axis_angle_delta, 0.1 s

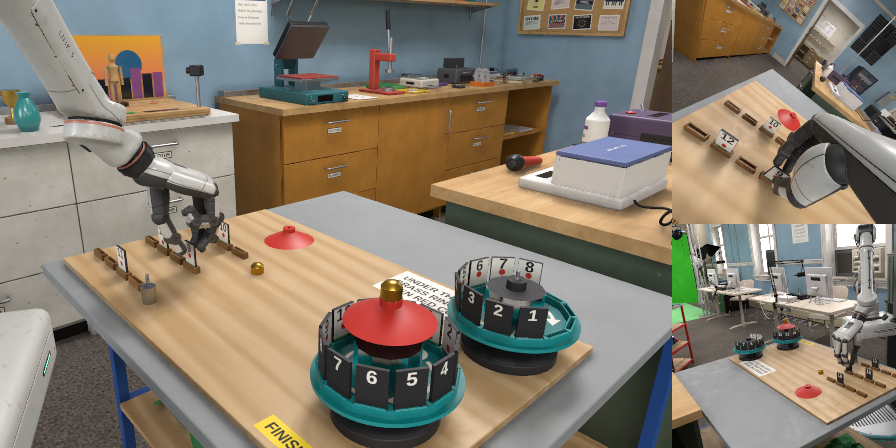R 373 493 70, 7 3 -100, 91 41 7, 15, tips 21 48 177, 33 85 179, 9 85 178, -14 57 94, -30 55 85. Base. Camera 335 -515 465, 29 89 -34, 95 -31 2

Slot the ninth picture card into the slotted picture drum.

position: 0.0 0.0 0.0; gripper: 0.7; thumb: 0.0 0.6 0.0; index: 0.0 -0.7 0.0; middle: 0.0 -0.5 0.0; ring: 0.0 0.0 0.0; little: 0.0 0.0 0.0
base: 0.0 0.0 0.0
